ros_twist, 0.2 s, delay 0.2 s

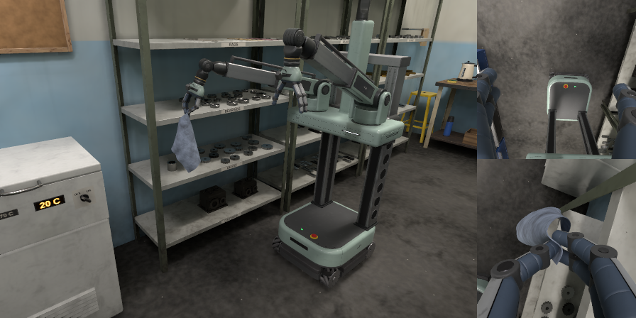R 784 -407 1036, 38 -14 -92, 31 -91 26, 0, tips 0 -5 146, 12 3 148, -12 4 147. L 684 170 1163, 0 0 -100, 0 -100 0, 126, tips 0 75 145, 12 -74 147, -12 -74 147. Camera 1621 976 1442, -60 -70 -38, -77 64 2

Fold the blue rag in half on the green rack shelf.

right_twist: {linear: {x: 0.010, y: -0.009, z: -0.008}, angular: {x: -0.23, y: 0.05, z: 0.50}}
right_gripper: {position: 0.000}
right_thumb: {thumb_x: 0.000, thumb_y: 0.000, thumb_z: 0.000}
right_index: {index_x: 0.000, index_y: 0.000, index_z: 0.000}
right_middle: {middle_x: 0.000, middle_y: 0.000, middle_z: 0.000}
left_twist: {linear: {x: 0.000, y: 0.000, z: 0.000}, angular: {x: 0.00, y: 0.00, z: 0.00}}
left_gripper: {position: 0.126}
left_thumb: {thumb_x: 0.000, thumb_y: 0.000, thumb_z: 0.000}
left_index: {index_x: 0.000, index_y: 0.000, index_z: 0.000}
left_middle: {middle_x: 0.000, middle_y: 0.000, middle_z: 0.000}
